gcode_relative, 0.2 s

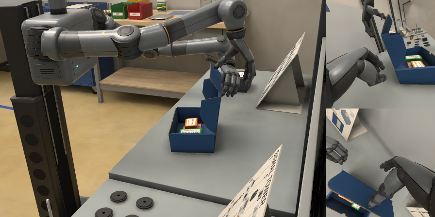R 703 -42 1065, -47 1 -88, 88 8 -46, 96, tips 17 -12 122, 29 104 124, 6 106 125, -18 107 121. L 668 140 918, -15 -55 -82, -47 77 -43, 15, tips 17 -31 124, 25 -62 125, 6 -63 125, -14 -63 121. Base. Camera 744 -1264 1477, -22 89 -41, 98 21 -5

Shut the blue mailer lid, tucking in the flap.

T1 G91 G1 X-2.5 Y7.6 Z-7.9 A-1.8 B-0.1 C-0.1 S96.0
T2 G91 G1 X2.8 Y-2.4 Z-8.7 A1.3 B-7.5 C-5.4 S15.0
